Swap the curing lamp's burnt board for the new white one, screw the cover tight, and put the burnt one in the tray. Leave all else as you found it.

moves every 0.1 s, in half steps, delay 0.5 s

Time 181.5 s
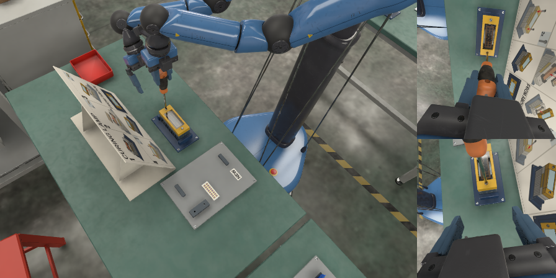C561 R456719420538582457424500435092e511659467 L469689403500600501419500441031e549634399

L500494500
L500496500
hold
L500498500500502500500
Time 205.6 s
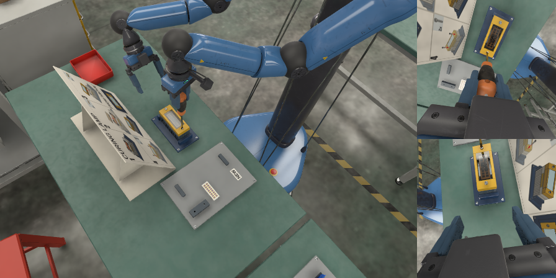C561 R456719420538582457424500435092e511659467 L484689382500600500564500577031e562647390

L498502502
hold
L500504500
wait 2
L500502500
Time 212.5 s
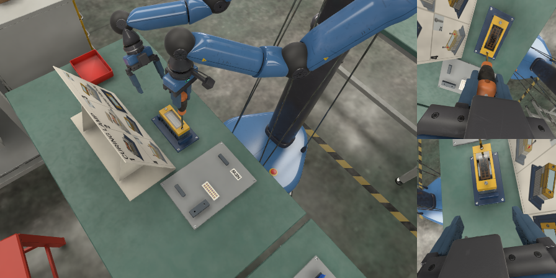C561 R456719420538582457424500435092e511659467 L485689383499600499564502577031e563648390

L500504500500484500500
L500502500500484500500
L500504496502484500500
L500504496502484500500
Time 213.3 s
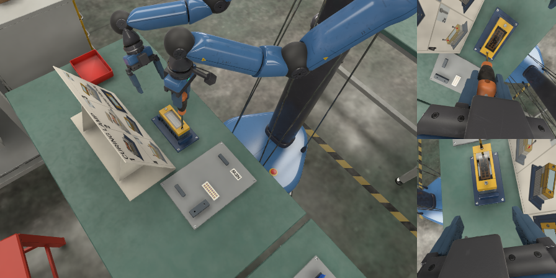C561 R456719420538582457424500435092e511659467 L485689383499600499547501588031e563648390

L500502500500484500500
L500502500500484500500
L500504500500484500500
L500504500500484500500
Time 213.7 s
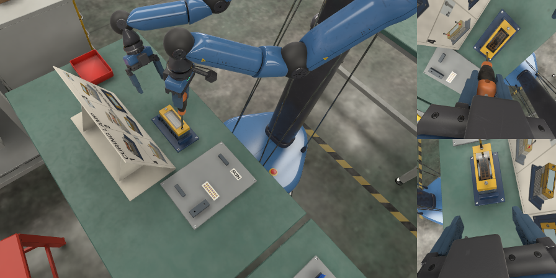C561 R456719420538582457424500435092e511659467 L485689383500600499536501593031e563648390

L500502500500484500500
L500502500500484500500
L500504500500484500500
L500504500500484500500
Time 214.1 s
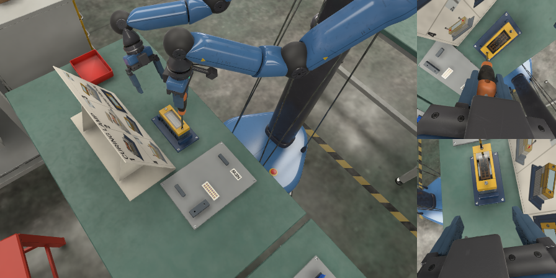C561 R456719420538582457424500435092e511659467 L485689383500600499524501597031e563648390

L500502498500484500500
L500502498500484500500
L502504498500484500500
L502504498500484500500
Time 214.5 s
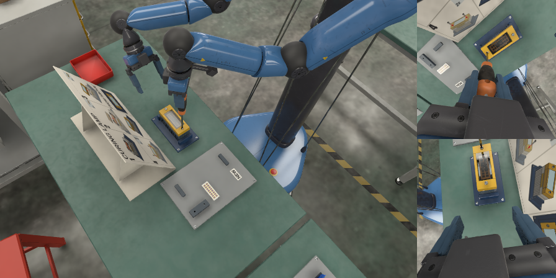C561 R456719420538582457424500435092e511659467 L485689383500600499512501599031e563648390

L502504498500484500500
L502504502498484500500
L502502502498484500500
L502504498500484500500
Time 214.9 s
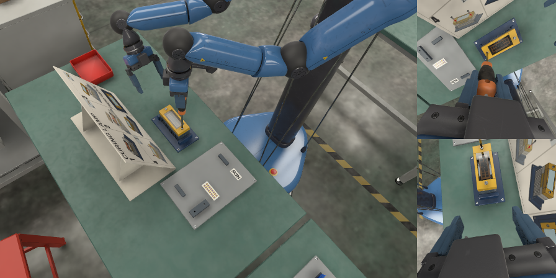C561 R456719420538582457424500435092e511659467 L485689383500600499500501600031e563648390

L502504498500484500500
L502504498500484500500
L498502498500484498500
L498502498500484498500
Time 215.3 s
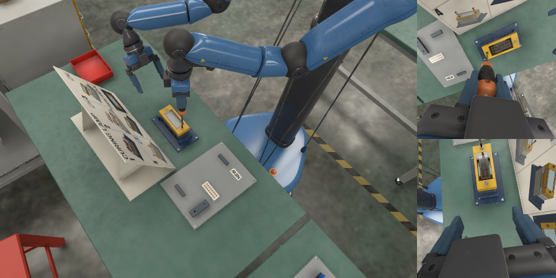C561 R456719420538582457424500435092e511659467 L485689383500600499488501599031e563648390

L502504502498484500500
L502504502498484500500
L502504498500484500500
L502502498500484500500
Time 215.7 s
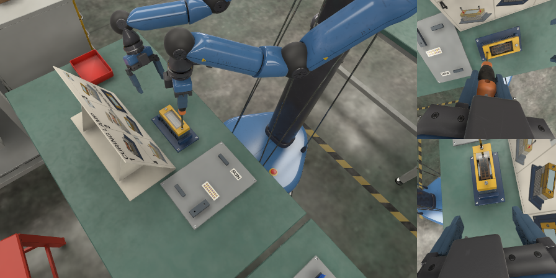C561 R456719420538582457424500435092e511659467 L485689383500600499476500597031e563648390

L502502498500484500500
L498502498500484498500
L498504502498484498500
L502504502498484500500
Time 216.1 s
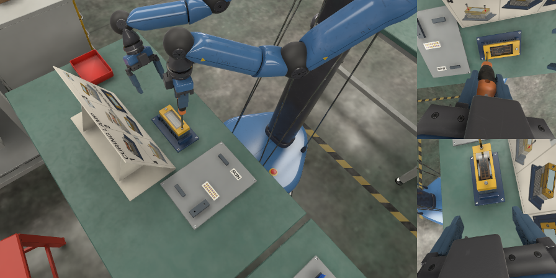C561 R456719420538582457424500435092e511659467 L485689383500600499464501593031e563648390

L502502498500484500500
L502502498500484500500
L502502498500484500500
L502502498500486500500
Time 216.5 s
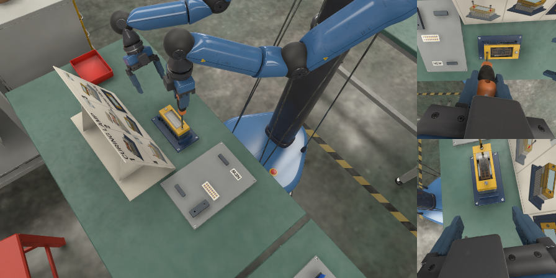C561 R456719420538582457424500435092e511659467 L485689383501600500453501588031e562647390

L500502498500486498500
L500502502498484498500
L502502502498484500500
L502504498500484500500
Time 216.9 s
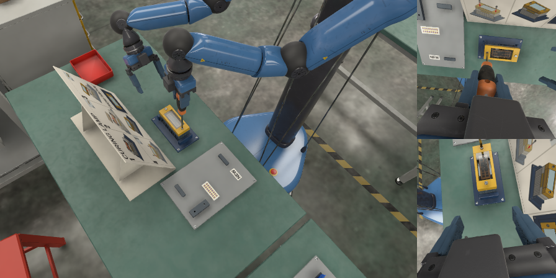C561 R456719420538582457424500435092e511659467 L485689383500600499442501582031e563648390

L500504498500484498500
L500502498500484498500
L502502502498484500500
L502504502498486500500
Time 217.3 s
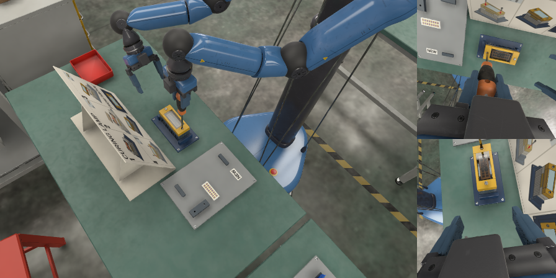C561 R456719420538582457424500435092e511659467 L485689383501600499433501574031e563648390

L500504498500490498500
L500502498500494498500
L502502498500494500500
L502502498500494500500
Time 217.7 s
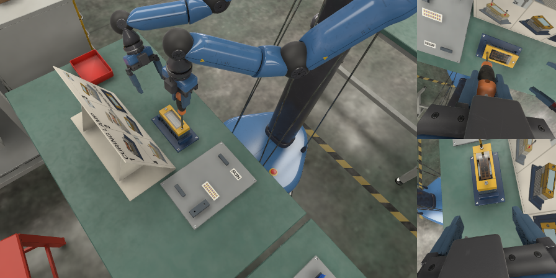C561 R456719420538582457424500435092e511659467 L485689383501600500425500566031e563648390

L502504498
L500504500498496498500
L500502500498494498500
L502502500498494500500
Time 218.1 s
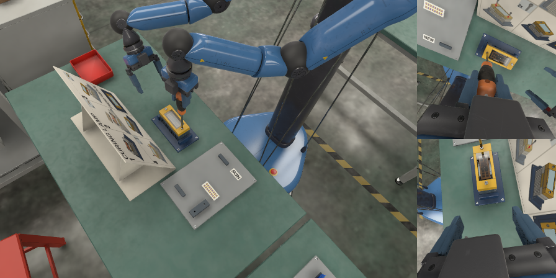C561 R456719420538582457424500435092e511659467 L485689383501600500420501560031e563648390

L502504498500494500500
L500504498500496498500
L500502500498496498500
L504502500498492500500
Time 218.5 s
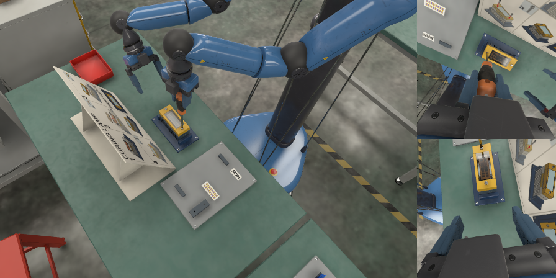C561 R456719420538582457424500435092e511659467 L485689383501600500418501557031e562647390

L504502498500488500500
L500504498500486498500
L500502502498484498500
L500502500498484498500
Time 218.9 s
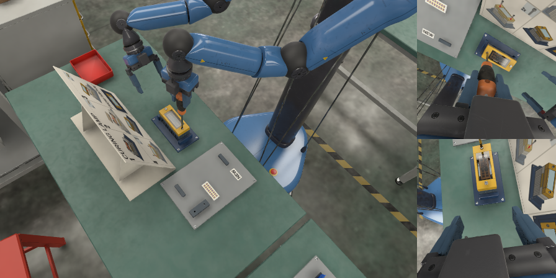C561 R456719420538582457424500435092e511659467 L485689383501600500416501554031e562647390

L500502498500484498500
L500504498500484498500
L504504502498484500500
L504502500498484500500
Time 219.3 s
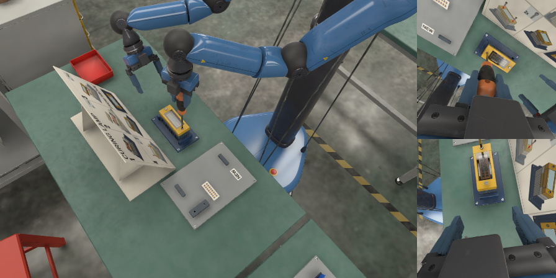C561 R456719420538582457424500435092e511659467 L485689383501600500411501545031e563648390

L500502498500484498500
L500504498500484498500
L500502498500486498500
L504502502498486500500
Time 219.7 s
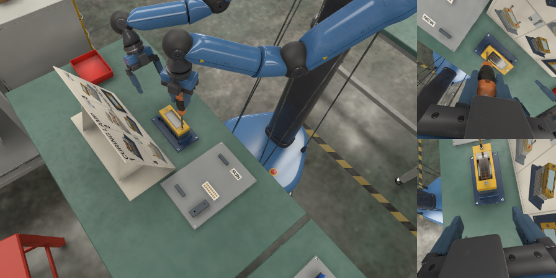C561 R456719420538582457424500435092e511659467 L485689383501600500406501534031e563648390

L504504502498484500500
L500502498500484498500
L500502498500484498500
L500502498500484498500
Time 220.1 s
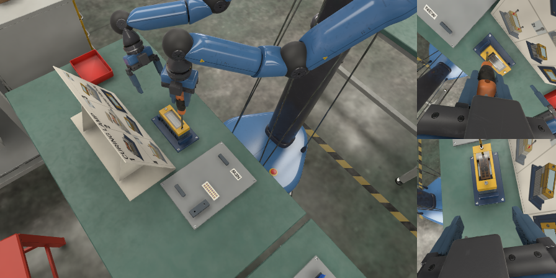C561 R456719420538582457424500435092e511659467 L485689383501600500402501522031e562647390

L500504498500484498500
L500504502498484498500
L504502502498484500500
L504502498500484500500
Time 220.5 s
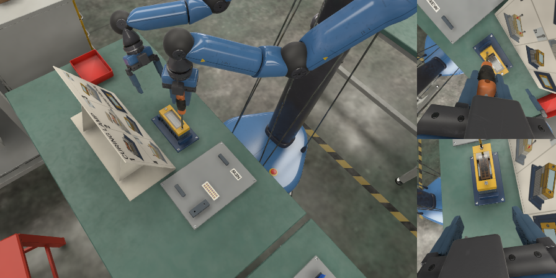C561 R456719420538582457424500435092e511659467 L485689383501600500401501510031e562647390

L500502498500484498500
L502504498500484498500
L502502498500484498500
L502502502498484498500
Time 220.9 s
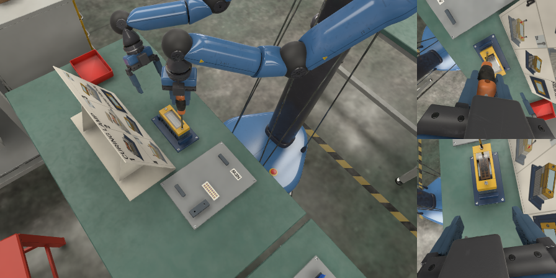C561 R456719420538582457424500435092e511659467 L485689383501600500400501498031e563648390

L502502502498484498500
L502504498500486498500
L502504498500486498500
L502502498500484498500
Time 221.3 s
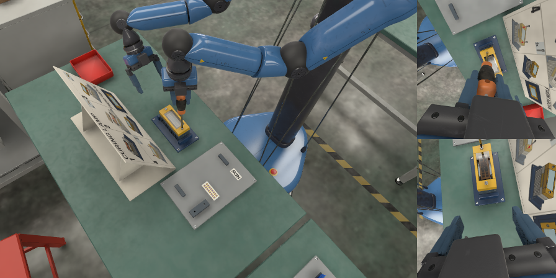C561 R456719420538582457424500435092e511659467 L485689383501600501401501486031e562647390

L502502498500484498500
L502502502498484498500
L502504502498484498500
L502502498500484498500
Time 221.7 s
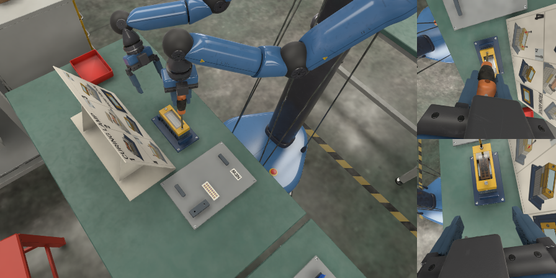C561 R456719420538582457424500435092e511659467 L485689383501600501403501474031e562647390

L504502500500484500500
L502502498500484498500
L502504500500484498500
L502504500500488498500
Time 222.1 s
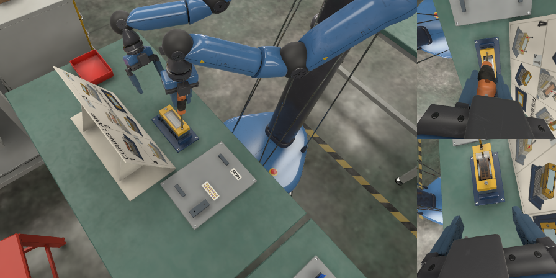C561 R456719420538582457424501435092e511659467 L485689383501600501407501462031e562647390

hold
hold
L500498500500500500500
L500496500
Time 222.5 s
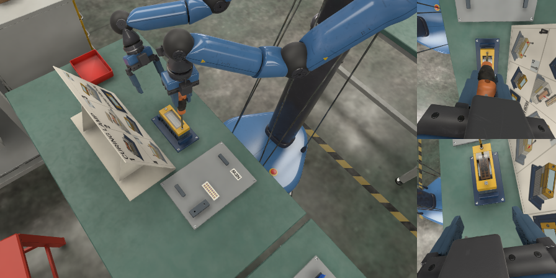C561 R456719420538582457424500435092e511659467 L485689383501600501413501451031e563648390

L500494500
L500492500
L500490500
hold
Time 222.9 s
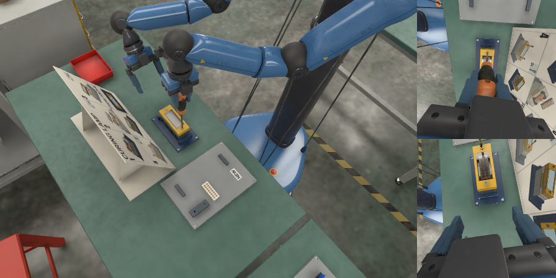C561 R456719420538582457424500435092e511659467 L485689383500600501415501448031e563648390

hold
hold
L500500500500506500500
L500500500500536500500
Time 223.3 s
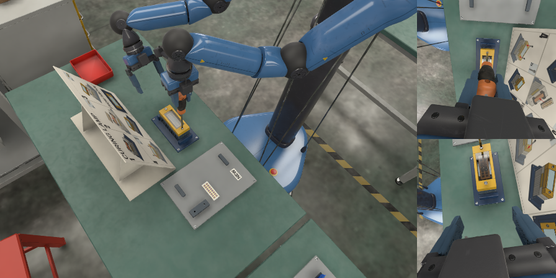C561 R456719420538582457424501435092e511659467 L485688383501600501415501448031e562647390

L500498500500568500500
L500498500500582500500
L500498500500584500500
L500500500500586500500
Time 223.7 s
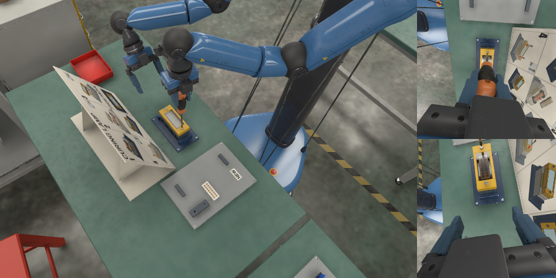C561 R456719420538582457424501435092e511659467 L485688383500600501414501450031e562647390

L502500500500586500500
L502500500500584500500
L500500500500584500500
L500498500500584500500
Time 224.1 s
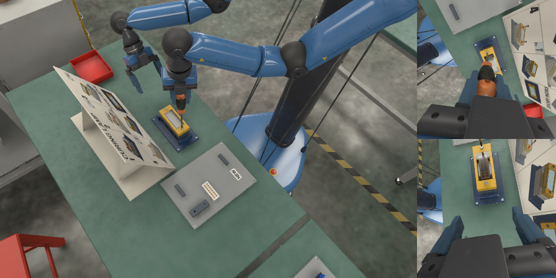C561 R456719420538582457424501435092e511659467 L485688383501600501400501505031e562647390

L500498504498586500500
L500498504498586500500
L502500500500584500500
L502500500500584500500
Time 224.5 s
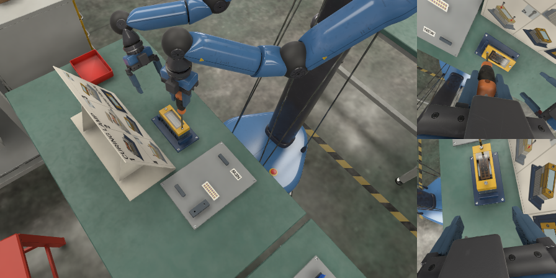C561 R456719420538582457424501435092e511659467 L485688382501600500424501565031e562647390

L500498498500586500500
L500498498500586500500
L500498500500578500500
L500498500500548500500
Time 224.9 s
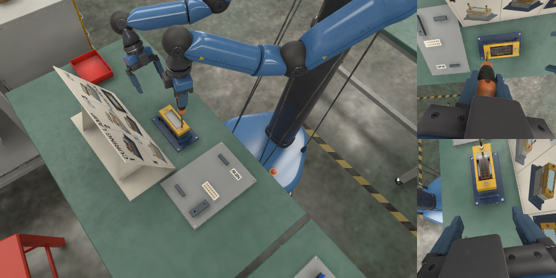C561 R456719420538582457424501435092e511659467 L485688383501600499479501598031e562647390

L500498500500516500500
hold
hold
L502500500500500500500
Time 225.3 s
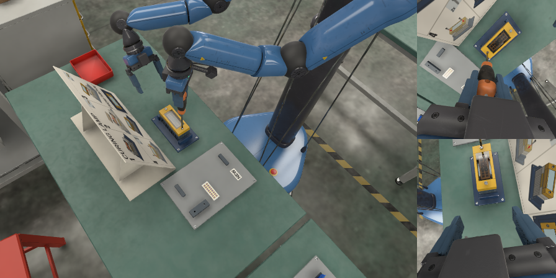C561 R456719420538582457424501435092e511659467 L485688383500600499541501591031e562647390

hold
L500498500
hold
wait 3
L502498502
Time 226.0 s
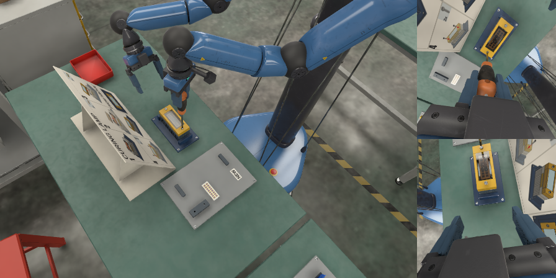C561 R456719420538582457424501435092e511659467 L485688383500600499548501588031e562647390

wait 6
L500500500
L500502500
L500504500
L502506502
L502506502
L500504500
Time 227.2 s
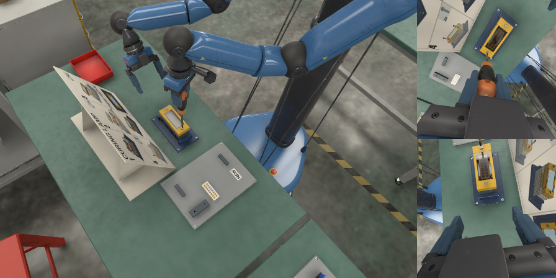C561 R456719420538582457424501435092e511659467 L485688383500600499548501588031e563648390

L500506500
hold
hold
L502504500
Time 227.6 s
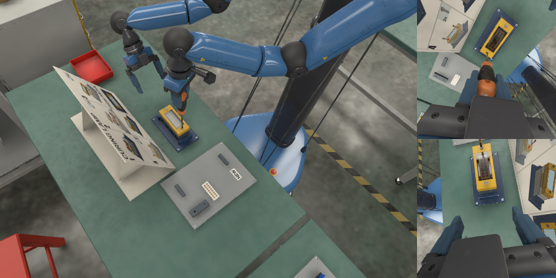C561 R456719420538582457424501435092e511659467 L485689383500600499548501588031e563648390

hold
hold
hold
L500506500
hold
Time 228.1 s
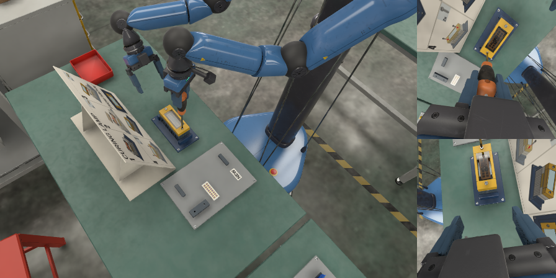C561 R456719420538582457424500435092e511659467 L485689383500600499548501588031e563648390

hold
L502504500
hold
hold
hold
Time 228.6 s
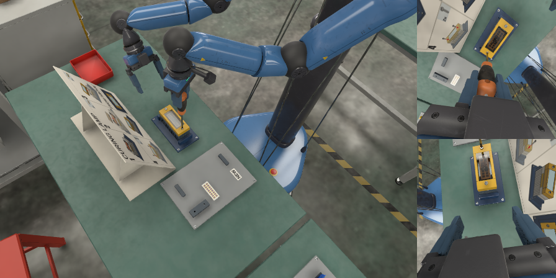C561 R456719420538582457424500435092e511659467 L485689383500600499548501588031e563648390

L500498500
L500496500
L500492500
L500492500
L500494500
hold
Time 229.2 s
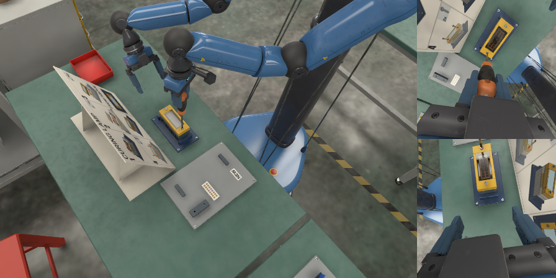C561 R456719420538582457424500435092e511659467 L485689383500600499548501588031e563648390

hold
hold
L500498500500518500500
L500498500500550500500
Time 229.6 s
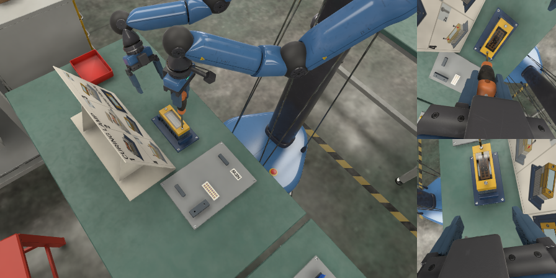C561 R456719420538582457424501435092e511659467 L485688383500600499548501588031e562647390

L500498500500570500500
L500500500500576500500
L500500502500558500500
L500498500500526500500
L500498500
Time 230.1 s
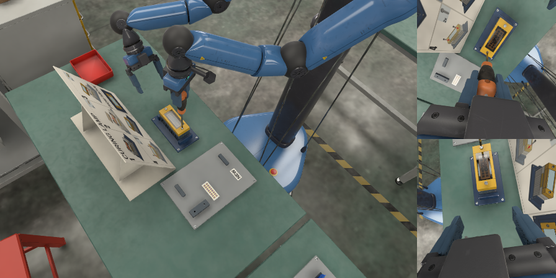C561 R456719420538582457424501435092e511659467 L485688383500600499557501582031e562647390

hold
hold
hold
hold
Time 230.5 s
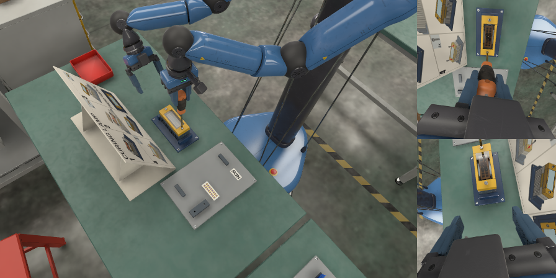C561 R456719420538582457424501435092e511659467 L484688383500600499588501547031e562647390

hold
L502500500500502500500
hold
L502498500
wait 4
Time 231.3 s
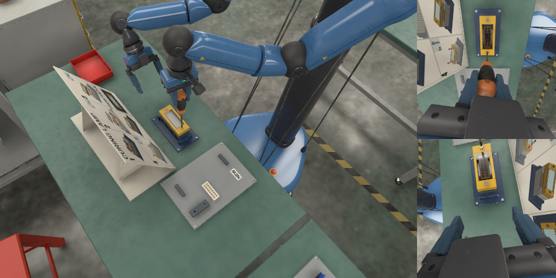C561 R456719420538582457424501435092e511659467 L485688383500600499589501546031e562647390

hold
hold
hold
hold
hold
L500500500
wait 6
L502502500
L502504500
L500506500
L500504500
L500504500
L500504500
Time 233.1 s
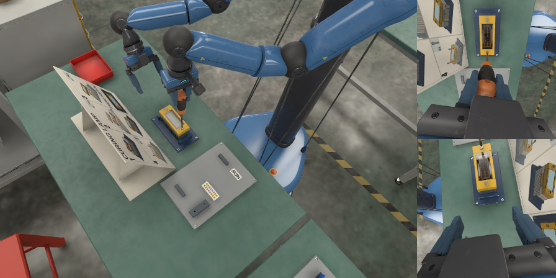C561 R456719420538582457424501435092e511659467 L485688383499600499589501546031e563648390

L502506500
hold
hold
L500504500
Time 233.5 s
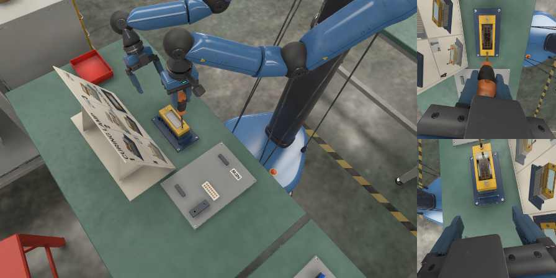C561 R456719420538582457424501435092e511659467 L485689383499600499589501546031e563648390

hold
hold
hold
hold
